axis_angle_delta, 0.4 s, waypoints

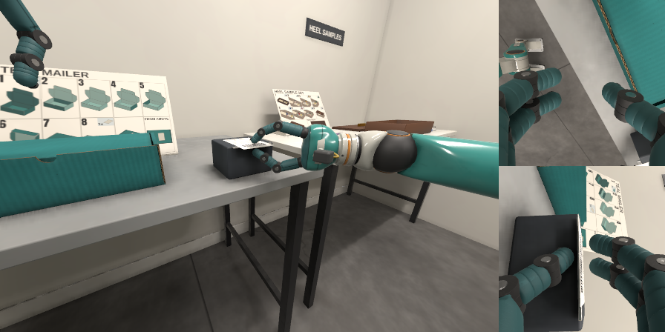R 535 -22 77, 27 96 -1, -1 1 100, 13, tips 0 -16 146, 12 14 147, -12 14 147. L 387 270 191, 0 1 -100, 100 0 0, 35, tips 0 26 145, 12 -25 147, -12 -26 146. Base. Head 0 19. Camera 189 0 150, 95 0 -33, 0 -100 0

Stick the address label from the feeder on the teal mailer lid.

right position: 0.0 0.0 0.0; gripper: 0.0; thumb: 0.0 1.0 0.0; index: 0.0 -0.9 0.0; middle: 0.0 -0.9 0.0
left position: 0.0 0.0 0.0; gripper: 3.5; thumb: 0.0 0.0 0.0; index: 0.0 0.0 0.0; middle: 0.0 0.0 0.0
head: 0.1 0.0
